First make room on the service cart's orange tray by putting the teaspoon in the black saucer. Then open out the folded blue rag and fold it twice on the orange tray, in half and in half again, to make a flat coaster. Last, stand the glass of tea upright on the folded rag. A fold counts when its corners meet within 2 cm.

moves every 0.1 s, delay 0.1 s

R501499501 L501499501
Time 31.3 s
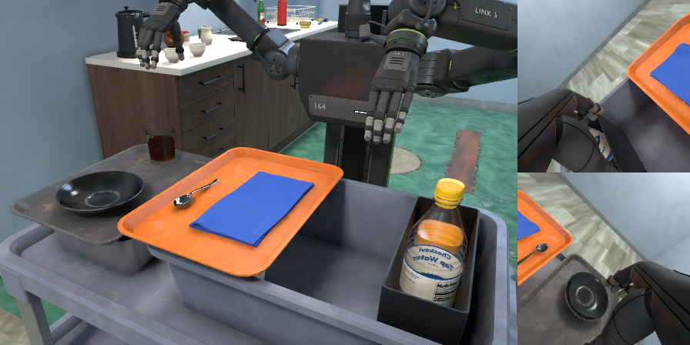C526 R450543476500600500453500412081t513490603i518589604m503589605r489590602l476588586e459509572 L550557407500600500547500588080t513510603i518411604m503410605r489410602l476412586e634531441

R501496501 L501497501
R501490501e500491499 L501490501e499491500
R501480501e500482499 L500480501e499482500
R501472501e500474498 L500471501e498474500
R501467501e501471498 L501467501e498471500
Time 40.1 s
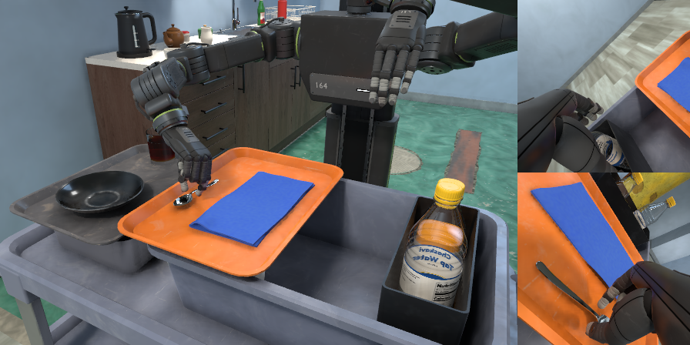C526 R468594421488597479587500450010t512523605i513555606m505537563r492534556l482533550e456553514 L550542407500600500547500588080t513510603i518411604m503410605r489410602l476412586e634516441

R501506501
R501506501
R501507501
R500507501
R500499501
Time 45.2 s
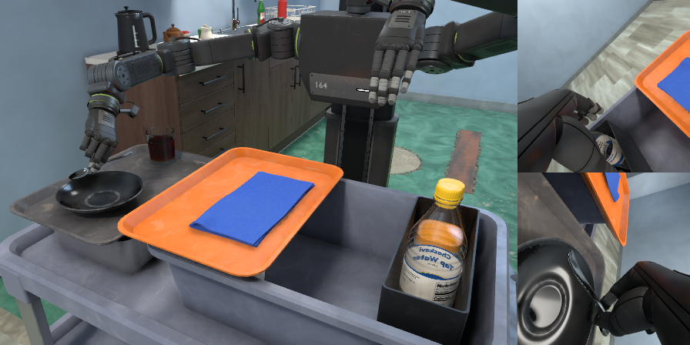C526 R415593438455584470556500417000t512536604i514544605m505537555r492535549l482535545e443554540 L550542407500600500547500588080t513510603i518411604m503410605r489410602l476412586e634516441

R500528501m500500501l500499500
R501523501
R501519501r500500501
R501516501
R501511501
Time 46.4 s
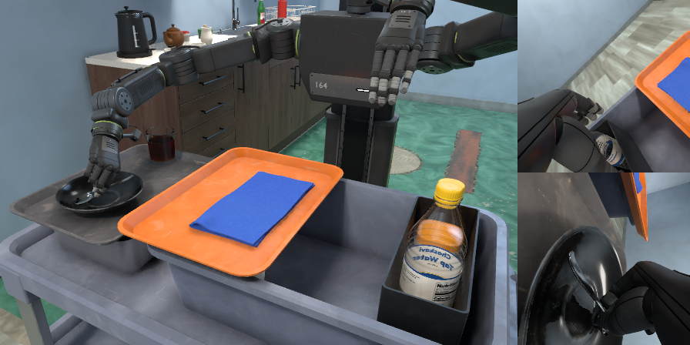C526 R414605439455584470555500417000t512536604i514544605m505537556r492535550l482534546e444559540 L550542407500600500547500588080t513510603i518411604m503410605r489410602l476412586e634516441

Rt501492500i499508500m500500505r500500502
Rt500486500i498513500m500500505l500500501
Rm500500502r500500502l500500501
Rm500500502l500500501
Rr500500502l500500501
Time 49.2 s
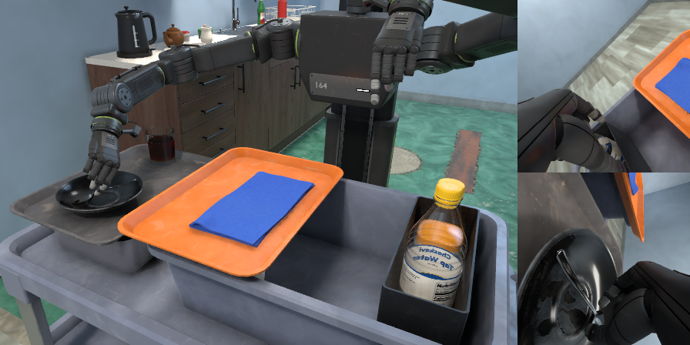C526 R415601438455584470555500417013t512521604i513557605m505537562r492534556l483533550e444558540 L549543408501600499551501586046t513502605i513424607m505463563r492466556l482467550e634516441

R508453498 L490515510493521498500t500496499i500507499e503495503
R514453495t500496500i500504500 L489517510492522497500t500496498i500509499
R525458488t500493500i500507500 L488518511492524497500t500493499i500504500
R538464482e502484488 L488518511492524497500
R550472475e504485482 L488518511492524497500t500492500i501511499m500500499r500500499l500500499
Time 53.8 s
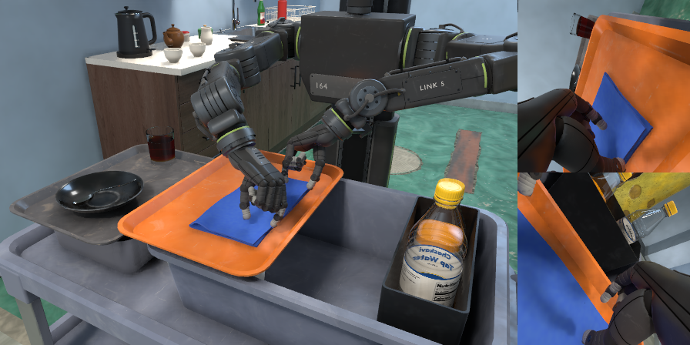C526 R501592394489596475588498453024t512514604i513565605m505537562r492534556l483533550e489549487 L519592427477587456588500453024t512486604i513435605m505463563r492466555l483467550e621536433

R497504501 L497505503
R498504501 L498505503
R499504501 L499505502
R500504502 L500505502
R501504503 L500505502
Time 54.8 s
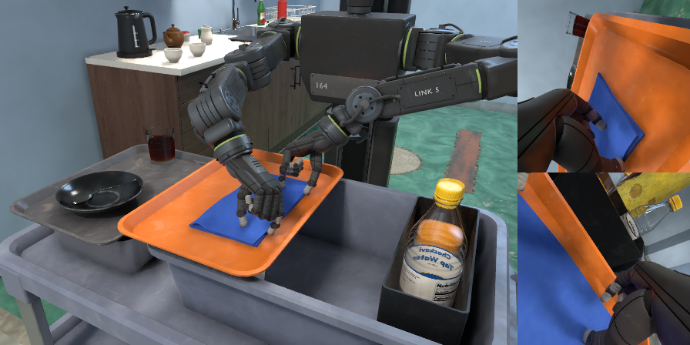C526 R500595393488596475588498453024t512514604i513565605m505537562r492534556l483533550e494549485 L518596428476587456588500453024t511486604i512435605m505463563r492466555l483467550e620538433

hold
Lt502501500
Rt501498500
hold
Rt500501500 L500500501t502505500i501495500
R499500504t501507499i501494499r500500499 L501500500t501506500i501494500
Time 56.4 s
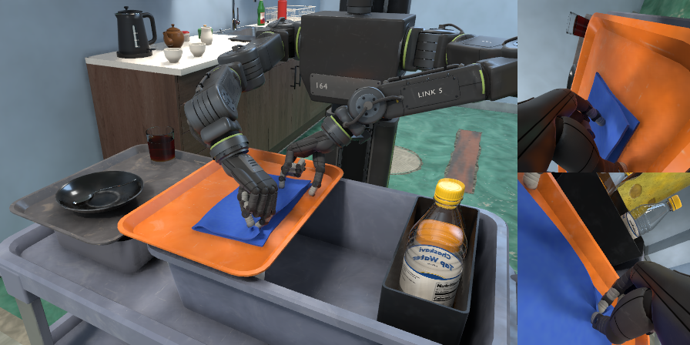C526 R498595394489596475588498453000t514534602i514547603m505537556r492534551l483533546e490550487 L519595427476587456588501453033t513491604i513428606m505463563r492466555l483467550e621538433

R498500504t500503500i500496500r500500498l500500498
R499500504t500501500i500499500m500500498r500500498l500501499
Rt500500501i500499500m500501499r500501499 Li501502500
Ri500500501m500501500l500501500
Rt500503499i500496499m500500502r500501501l500501501 Li500502501
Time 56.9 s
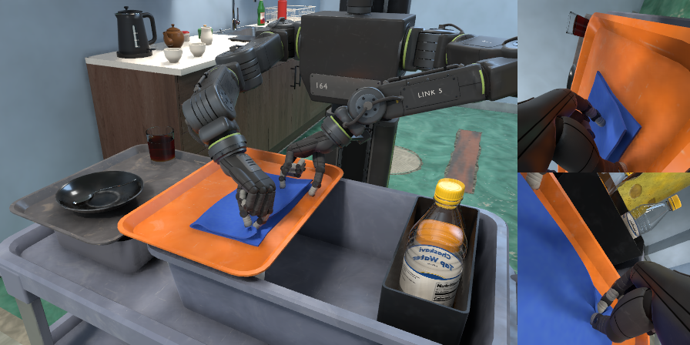C526 R498595394489596475588498453000t513533603i514548604m506537554r492534549l482534544e489550487 L519596427476587456588500453032t513491604i513430605m505463563r492466555l483467550e621538433

Rt501511496i502488496
Rt502518492i503482491m500500501r500501500
Rm500500499r500501498l500500499
Rm500500498
Ri501483492l500501498
hold
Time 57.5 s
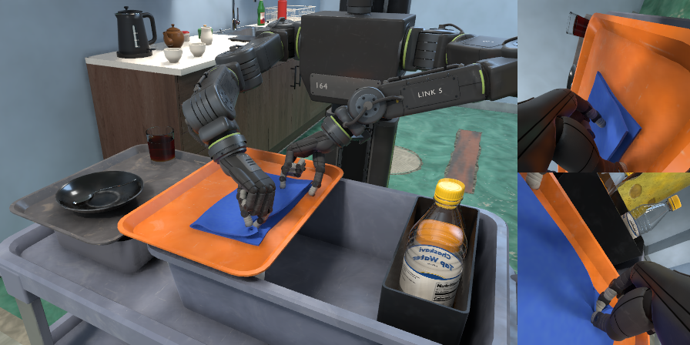C526 R498595394489596475588498453000t513535603i516546604m506537554r492536548l482535543e489550487 L519595427476587456588500453032t513491604i512431606m505463563r492466555l483467550e621538433

Rm500501499r499501499
hold
Li501501500
hold
hold
hold
hold
hold
hold
hold
hold
Li502501500
hold
hold
hold
hold
Li501501500
hold
hold
Li500502500
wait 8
Li501501501
hold
hold
Li501501500
hold
hold
hold
hold
hold
hold
R501495502 L500501501500501501500i501500500
R502490502
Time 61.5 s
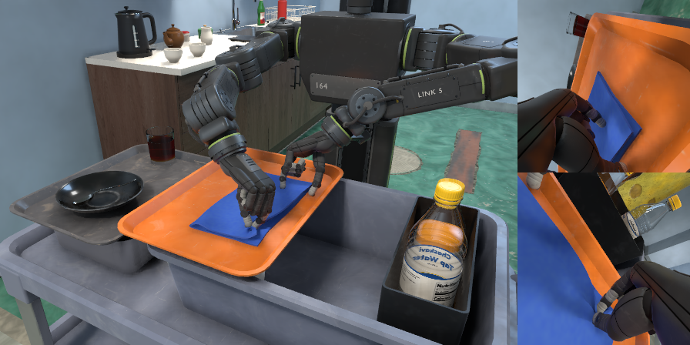C526 R498595394489596475588498453000t511535603i514546604m506538553r491536547l482535543e489550487 L519595427476587456588501453032t513491604i513431606m505463563r492466555l483467550e621538433

R502485501
R503483501 L500501501
R503483501 L500501501500500500500
R503485502
R502489502
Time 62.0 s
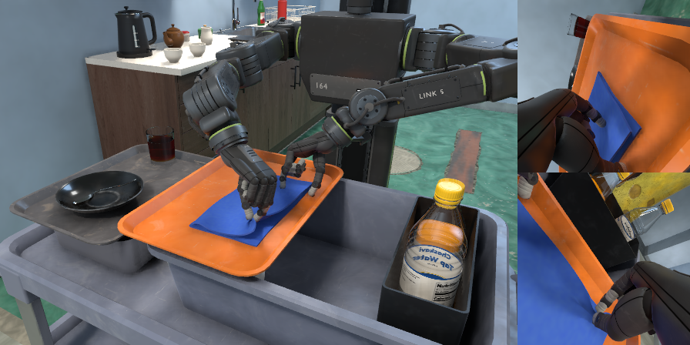C526 R498590394488596475588498453000t511535603i514546604m506538553r491536547l482535543e490547487 L519596427475586457588502452032t513491604i513431605m505463563r492466555l483467550e622538433

hold
hold
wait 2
R500499503 L499501502t500497500i500502500
L498501502t500491499i500509499m500500498r500500499l500500499
L497501502t501484498i501516498m500500497r500500497l500500498
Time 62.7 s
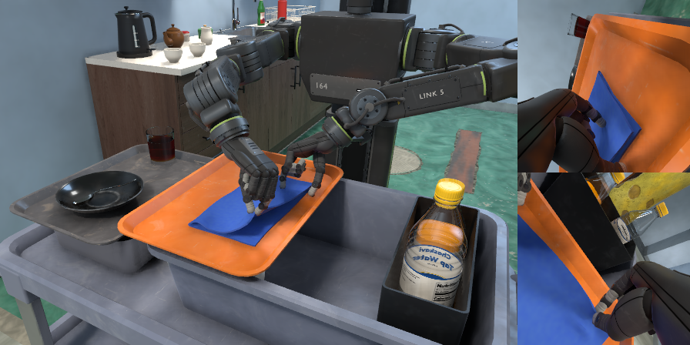C526 R499588394489596475588498453000t511535603i514546604m506538553r491536547l482535543e489547487 L519596427475586457588502452030t512490604i512431605m505463563r492466555l483467550e621538433

L497500502t502483498i502516498l500500498
L497500503t502480495i503520495m500500497l500500498
Lt501488497i502513497m500500497r500500498l500500498
L498500503t500496500i500504500r500500498
L497500503t500500501i500500501m500500498l500500499
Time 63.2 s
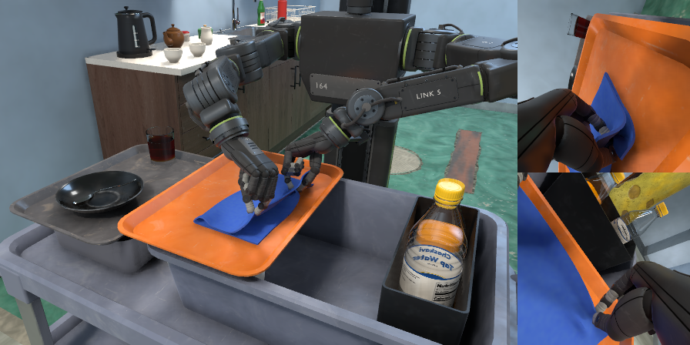C526 R499588394489596475588498453000t511535603i514546604m506538553r491536547l482535543e489547487 L518596428475587457588502452000t514469601i515452602m505463558r492466552l482467547e620538433

L497500503t500502501i499497501m500500501
L497500503t500506502i499494502m500501503r500500502l500500501
L497500503t499508502i498491502m500500504l500500503
L497500503t500505502i499494502m500500504
L497500502t500503501i499495501m500500502r500500502l500500502
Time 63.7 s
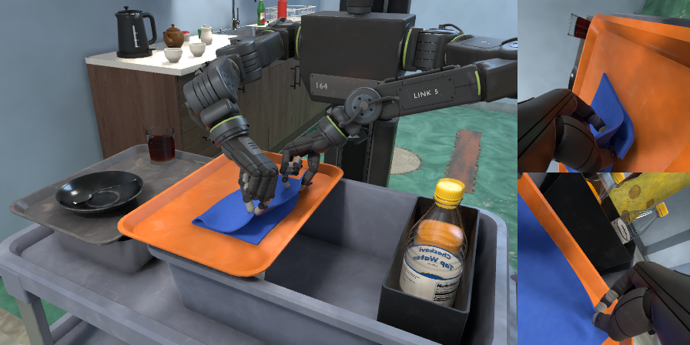C526 R499588394489596475588498453000t511535603i514546604m506538553r491536547l482535543e489547487 L517596429475587457588502452008t512476604i513446604m505464560r492466553l482467548e619538433

L497500502t500499501i499499501m500500502r500500503
L496501502t501494499i501503500m500500501r500500502
L496501503t502485496i502512497m500499498r500499499l500500499
Lt502478492i503519493m500500497r500500497l501500498
Lt501486495i502513495
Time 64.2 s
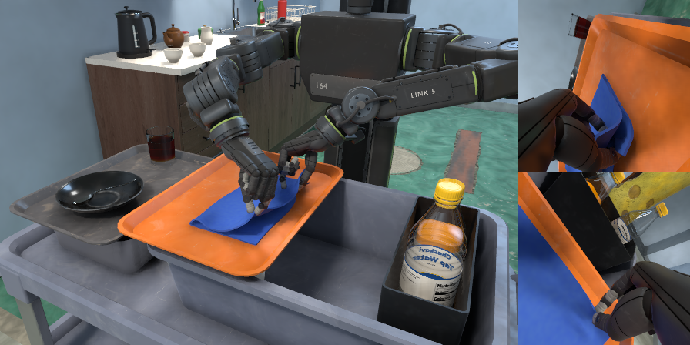C526 R499588394489596475588498453000t511535603i514546604m506538553r491536547l482535543e489547487 L516596429475586457588502452002t513471604i513449604m505464562r492466555l482467549e618538433

Lt500493498i501506498m500500497r500500498l501500498
L500500501i501507498r500500498l500500498
Lt502485494i503514494m500500497r500500498l500500498
Lt502483493i503516493m500500497r500500498l500500498
Lr499500498
Li502516493m500500498r499500498l500499498
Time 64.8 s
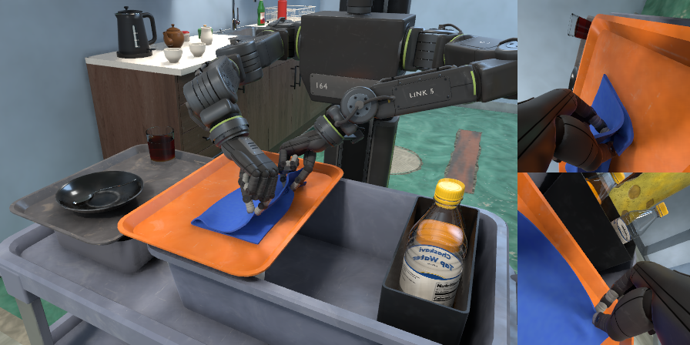C526 R499588394489596475588498453000t511535603i514546604m506538553r491536547l482535543e489547487 L516596429475586457588502452000t513467603i514452604m505463556r492466550l482467545e618538433

Lt503483493m500500498r500499498
Lm500499498
Li503516493r500499499l500499499
Lr500499499
Lt503482493
Lr500499499
hold
Lt502489496i502511496m500500502r500500501l500500501
Lt501501499i500501499m500501506r500501505l501501505
Lt500509501i499493501m500501505r500503505l500501504
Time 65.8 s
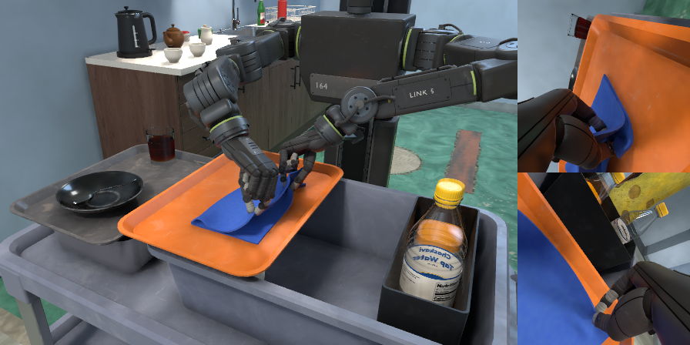C526 R499588394489596475588498453000t511535603i514546604m506538553r491536547l482535543e489547487 L516596429475586457588502452000t512468603i514452604m506463555r492465549l482466545e618538433

Lt501510501i499492501m500501506r500501506l500501505
Lt501509501i499492502m500500504
Lt500504501i499493502m500500503r500499503
L499497502l500500501
L499494502t500501500i500496501
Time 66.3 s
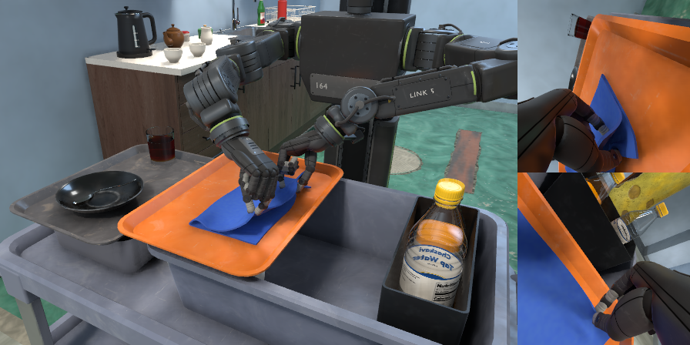C526 R499588394489596475588498453000t511535603i514546604m506538553r491536547l482535543e489547487 L516595429475586457588502452011t512478605i512444605m506464562r492466555l482467549e618538433

L498491502t500499500
L497489502
L497489503i500502500
L497490503i500503499
hold
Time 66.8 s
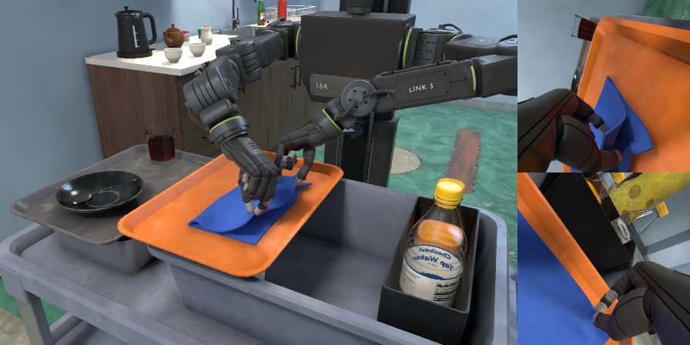C526 R499588394489596475588498453000t511535603i514546604m506538553r491536547l482535543e489547487 L515592430475587457588502452011t512477605i513443606m506464562r492466555l482467550e618537433

L499496502
hold
hold
hold
L501498501t500496500i500502500
L502498500t500494500i500504500
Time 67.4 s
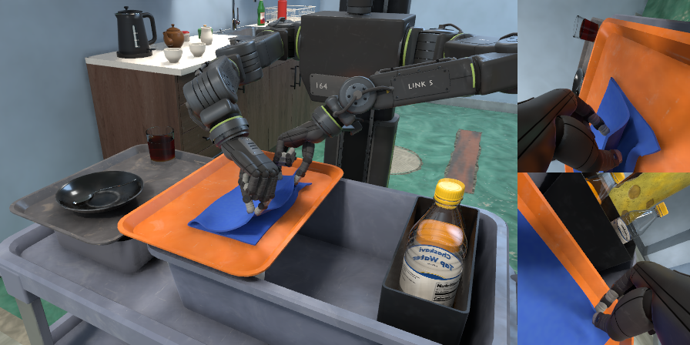C526 R499588394489596475588498453000t511535603i514546604m506538553r491536547l482535543e489547487 L515591430475587457588502452009t513476605i513445605m506464562r492466555l482467550e618536433

L502498500i500504500
Lt500494499i500505500
Lt500494499i501505500
Lt500495500i501505500
Li501505500
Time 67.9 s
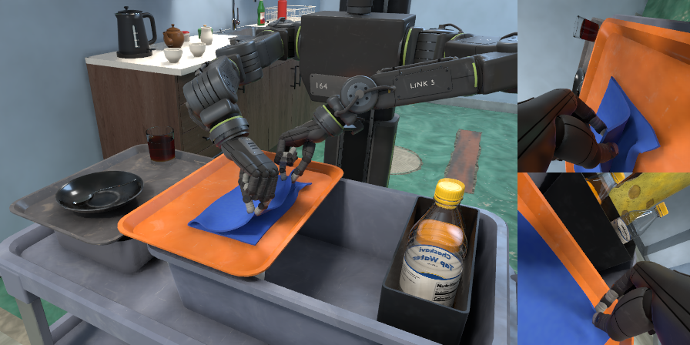C526 R499588394489596475588498453000t511535603i514546604m506538553r491536547l482535543e489547487 L515591429475586457588502452000t513467604i514452605m506464562r492466555l482467550e618536433

L500499502t500496500i500505500
Lt500495500i500505499
Lt500494500i501506499
Lt500492499i501507498
Lt501494498i501505498
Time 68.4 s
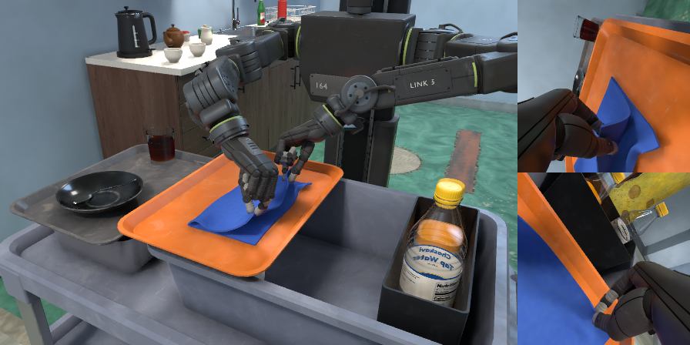C526 R499588394489596475588498453000t511535603i514546604m506538553r491536547l482535543e489547487 L515591429475587457588502452000t512466606i514453606m506464562r492466555l482467550e618536433

Lt502484495i503515495m500500499r500500499l501500499
Lt503476490i504523490m500500497r500500497l501500498
R499494504 L498494502t503471488i504527487
R497486506 L495487504m500500497r500500498l500500498
R494479508 L492479505m500500497r499500498l500500498
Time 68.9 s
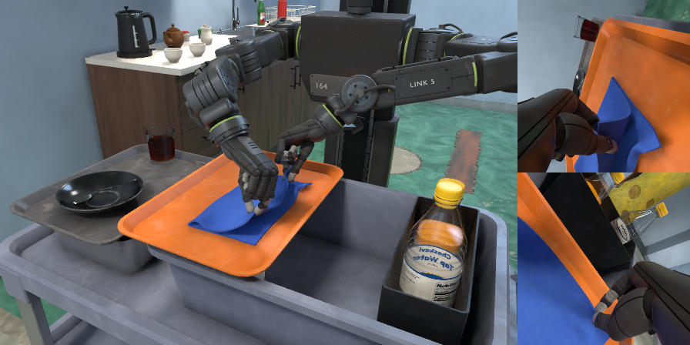C526 R498586394488596475588498453000t511535603i514546604m506538553r491536547l482535543e488546487 L515589430475586457588502452000t512465606i514454606m506463559r492466553l482467548e618535433

R491476510 L489476507r499500498
R489476511 L488475507m500500497r500500498l500500498e489486501
R488478511 L488477507r500500498e489487501
R491483509 L491483506r500500498l500499498e492490501
L495489504m500500498r500499498e494494501
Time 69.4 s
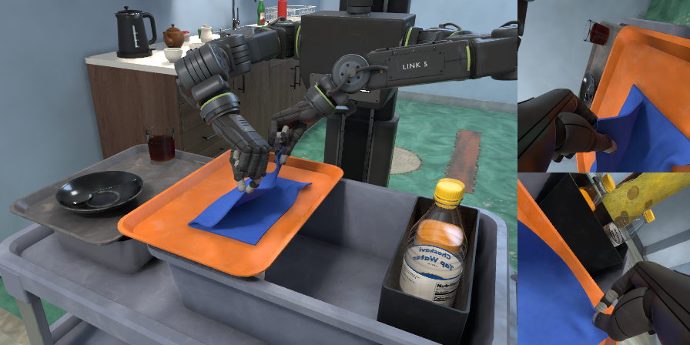C526 R495578397488596475588498453000t511535603i514546604m506538553r491536547l482535543e483543490 L511581431475587457588502452000t512465606i514454606m506463556r492466550l482467545e615531433

Lm500500498r500499498l500499498
Lm500500498
L500499501m500500498r500499499l500499499
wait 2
R499497504 L499498502r500499499
R497494505499500500500 L497495503
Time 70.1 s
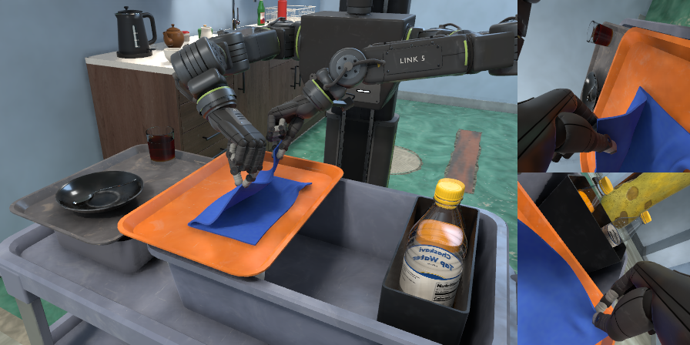C526 R494577397489596475588498453000t511535603i514546604m506538553r491536547l482535543e482542490 L510579432475587457588502452000t512465606i514454606m505462553r492464547l482465543e614529433

R493488507498500500500 L493490505499500499500
R488483509 L489485508499500498500
R483479512497501499500 L484482511498499497500
R478479515496501499500 L480482513498499497500
R474482517495501498500e473496519 L477484514498499496500
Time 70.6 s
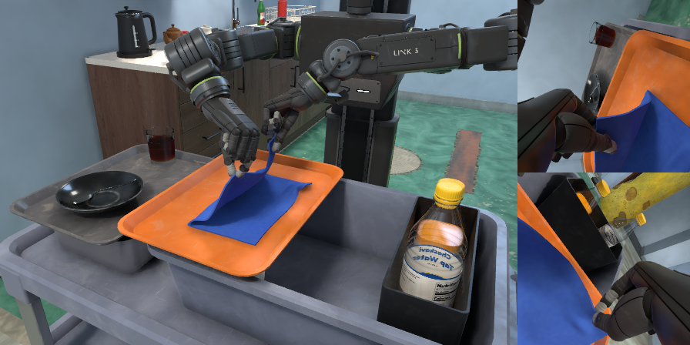C526 R490572399489596473588497453000t511535603i514546604m506538553r491536547l482535543e477541493 L507575434476587456588500452000t512465606i514454606m505462553r492464547l482465543e610527434

R471486519495500497500 L474487515497500495500
R469490520494500496500 L473491516497500494500
R468493520494500495500 L472494517496500494500
R468497520494500495500 L471497518496500494500
R467501520494500495500 L472500518496500494500e460493513
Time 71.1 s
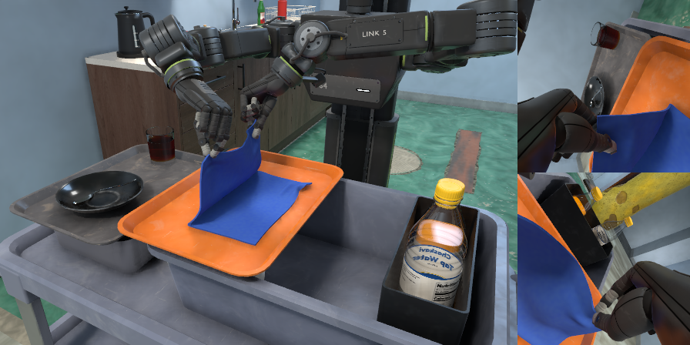C526 R478567406493593465587489453000t511535603i514546604m506538553r491536547l482535543e464542503 L496571439484586452588491453000t512465606i514454606m505462553r492464547l482465543e594521437

R468505520494500495500i503483492 L472504517496500494500e461496514
R468508520494501495500 L473507517496500494500e462498515
R470512519494501495500 L474510516496500494500e462500516
R471515518494501495500 L475512515496500494500
R473519517495500495500t503517492 L476516515496500494500
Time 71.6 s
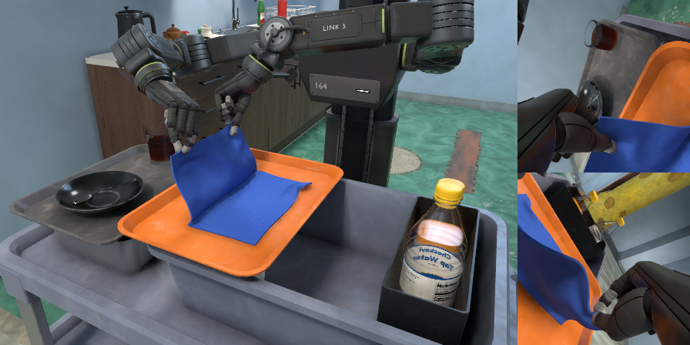C526 R465569413499590457586479453000t512535603i515546604m506538553r491536547l482535543e456549513 L485573445491585448587480454000t512465606i514454606m505462553r492464547l482465543e578520443

R475521516495500495500 L478518513497500494500
R478523514495500495500 L481519512497500495500
R481523512496501495500 L485519510497500495500
R487520509497501496500 L489516508e481516508
R491515507 L493513506498501498500e487517504
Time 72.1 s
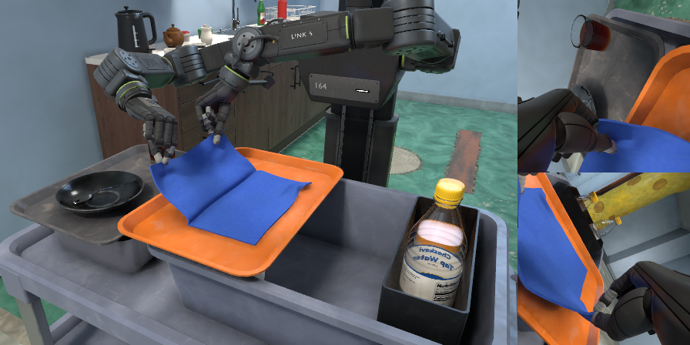C526 R455578418505587451584470455000t512535603i515546604m506538553r491536547l482535543e453556518 L476580450499583444585471455000t512465606i514454606m505462553r492464547l482465543e567524449

R496509504498500499500 L496508504e491514502
L499504502499500499500e496509501
hold
R502500501500500500500
R502499501
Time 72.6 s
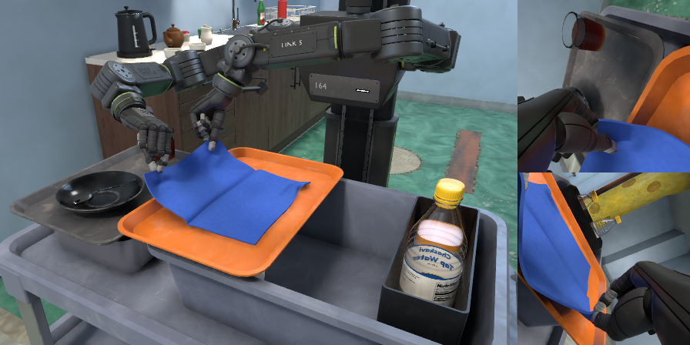C526 R453581419507586450583467455000t512535603i515546604m506538553r491536547l482535543e453558519 L474583451500582443584469455000t512465606i514454606m505462553r492464547l482465543e565527449

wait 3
L502499501
R503499499 L503499500
hold
R503499499
hold
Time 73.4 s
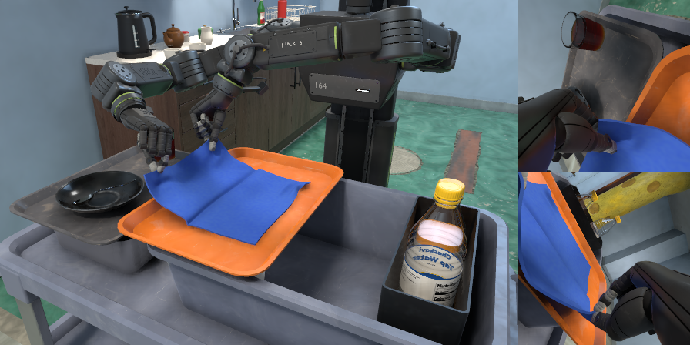C526 R453581419507586450583467455000t512535603i515546604m506538553r491536547l482535543e453558519 L475583451500582443584469455000t512465606i514454606m505462553r492464547l482465543e565527449

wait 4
R501501501 L501500501
R500503502499500499500 L501502501e497507500
R499507503 L499505502499500499500e495512501
R497511503498500498500 L498507503499500498500e493515502
R496515504498500498500 L496510504498500497500e489516505
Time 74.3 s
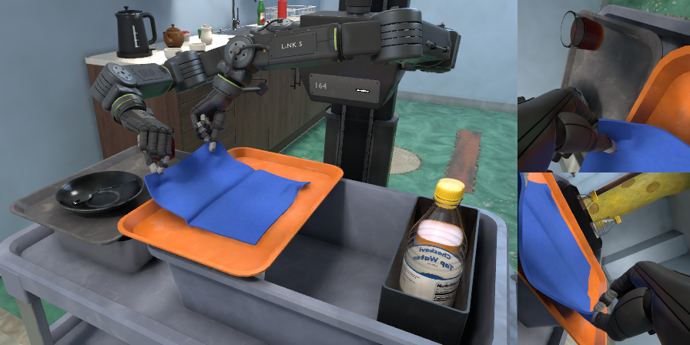C526 R453583419508586449583466455000t512535603i515546604m506538553r491536547l482535543e453559519 L474584451501582443584468455000t512465606i514454606m505462553r492464547l482465543e564529449

R495517504497500497500 L496511504498500497500e490516505
R495517504 L496512504498500497500e491518505
R496515504498500498500 L497510504e490515505
R497512503 L498508503499501498500e493514504
R499508503499500499500t503516493 L499505501t503472488e494511503
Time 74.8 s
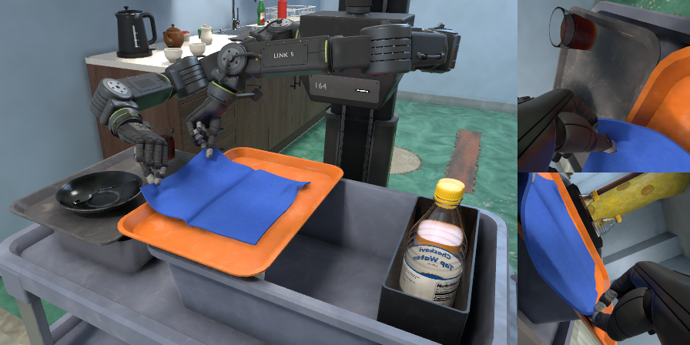C526 R451589420510584447582462456000t512535603i515546604m506538553r491536547l482535543e454563520 L472589452504581441582464456000t512465606i514454606m505462553r492464547l482465543e560535451

R500504502499500499500t502506498i500493497m500499502r500500501l500500501 L500503501499500499500t502485494i503514494m500500501r500501501l500500501e496511502
Rt501486502i498512501m500498506r500498505l501498504 Lt501510500i500491500m500500503r500502505l501502504e496507502
Rt501472502i498526501m500499505l501497505 Lt501524499i498475499m500502507r500501505
Rt501470501i498527501m500500504r500498506l501498505 Lt500531498i496471498m500501507r500501506l501502505
Rt500482500m500500505 Lt500523499i498480499r500501504
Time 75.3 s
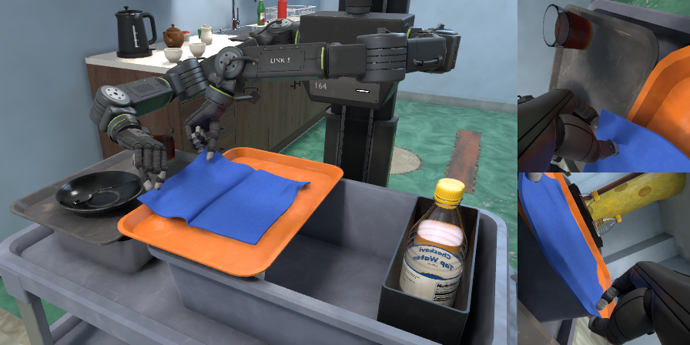C526 R450591421512583446581461457020t513517605i513564606m506537558r491534552l482533547e454564520 L472590452505580441582462456015t513479606i514438606m505464558r492465551l482467546e560537451

Ri500506500l500500502 Lt499511499i499493499m500499503l500500503
Ri500501500r500500502 Lr500500502
Rr500500501l500500501 Li500501500m500500501
hold
L501499501
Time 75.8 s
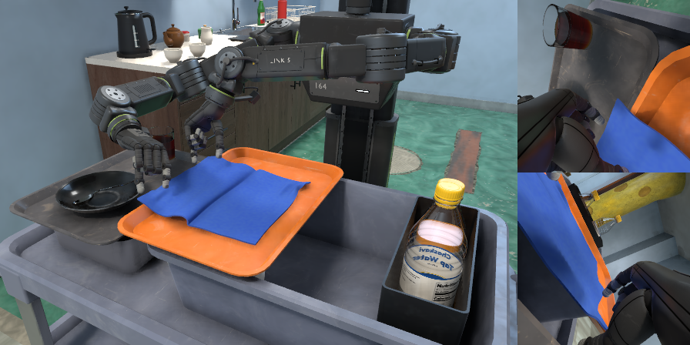C526 R450591421512583446581461457037t513505605i513574605m506536562r491534555l482533550e454564520 L472590452505580441582462456038t512495604i512426605m505463563r492466556l482467550e560537451

L500500502t500499500
R501500501 L498501503e496507503
R500501502 L495503504e494510505
R499501502 L492504505e492515507
R499501502 L493504505e492512507
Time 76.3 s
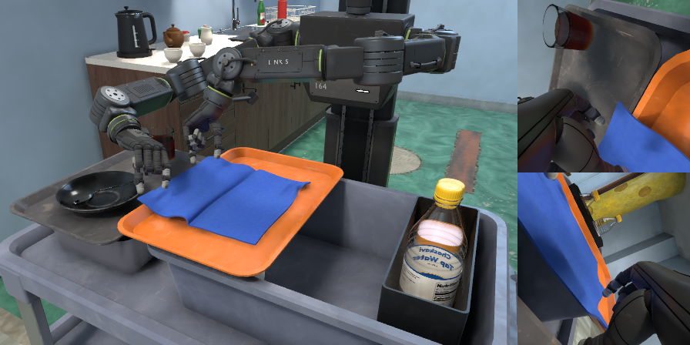C526 R450592421511583446581461457037t513505605i513574605m506536562r491534555l482533550e454564520 L470591453505580441582463456037t512495604i512427605m505463563r492466556l482467550e558540452

L495503504e494507506
L497501503
hold
R502499501
hold
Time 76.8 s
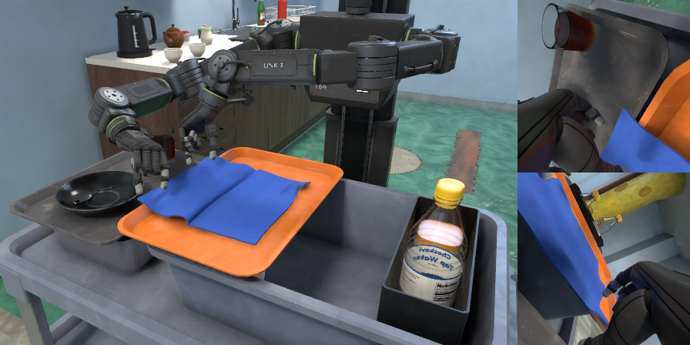C526 R449592421511583446581461457037t513505605i513574605m506536562r491534555l482533550e454564520 L468592454505580441582463456037t512495604i512427605m505463563r492466556l482467550e556541454

hold
R502500500499500498500t500504500i500495500 L502502503499500498500t500495500i500506500
R502501500497501497500 L501505505498500496500
R504502498496501495500t500504500i500495500 L501507505497500494500i500505500
R506502498496501495500t500504500i500496500e503504498 L502507503496500493500t500496500i500503500
R509502496496501494500t500504500 L505506500496501493500t500498500i500503500
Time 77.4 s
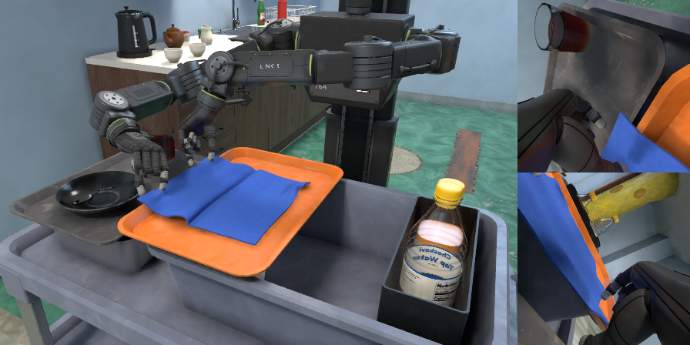C526 R450593420514581444579457457031t513509605i513568605m506536562r491534555l482533550e454566520 L468593455509579439580458457030t512490604i512433605m505463563r492466556l482467550e555541455

R511501496496501494500t500501500i500498500 L508505498496500493500t500491499i501510499m500500498r500500498l500500499
R513500495t500508499i501491499m500500499r500500499l500500499 L512503495497500495500t500499500i500502500m499500500r499500500l500501500
R515499494498500498500t500502500i500498500m499500500r501500500l501500500 L514501494i500497500
R514498494i500502500 L515498493m500500501r500500501
R512497495 L515496493t500501500
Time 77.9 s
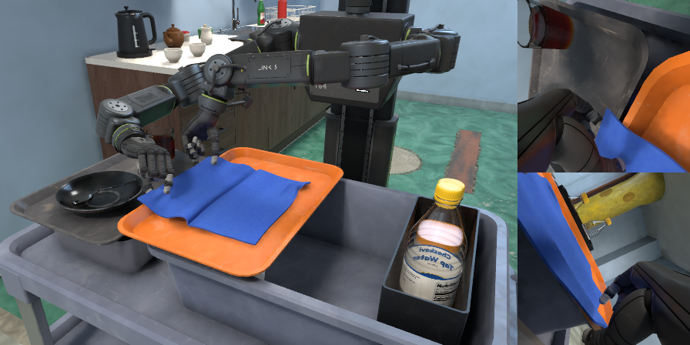C526 R454593418519578440576450459023t513514604i513563605m505536562r492534555l483533550e455568520 L472595453514575436576450459025t512487604i513435605m505463562r491466556l482468550e555541455

R509494497r499500500 L511492495l500499500
R506492499t500499500r499500500 L508489497
R504489500 L504487499
R504489500 L503487499
R505489499 L504488499
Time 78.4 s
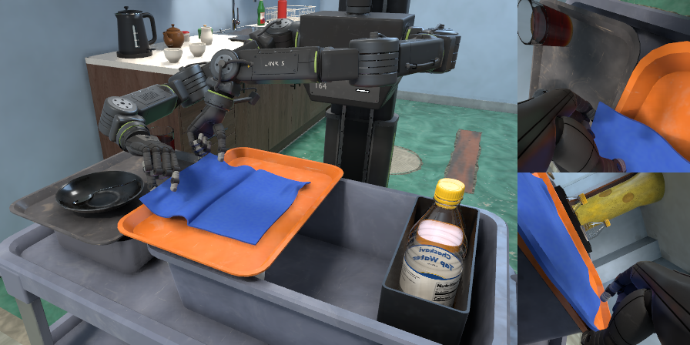C526 R456590417519578440576450459025t513513605i513566605m505536562r491534555l483533550e455567520 L475591452514575436576450459026t512487604i513434605m505463562r492466556l482467550e557539453

R506490498 L504489499
R506492498 L504491499
R505494499t500503500i500497500 L503493500t500497500i500502500
R502497501t500505500i500495500 Lt500495500i500505500
R500499502t500505500 L500498501
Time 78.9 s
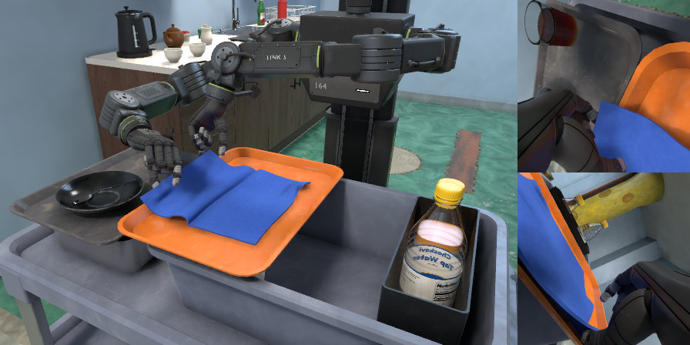C526 R458588416519578440576450459023t513514605i513564605m505536562r491534555l483533550e455567519 L476588451514575436576450459024t512486604i513435605m505463562r492466556l482467550e558538453

R499501503t500505500i500495500 L499500502t500496500i500504500
R499501503t500504500i500495500 L498501502t500496500i500504500
R499501502t500504500 L498502503i500504500
R498501502t500504500i500495500 L498502503t500496500i500504500
R498501502t500505500i500495500 L498501502t500496500i500504500
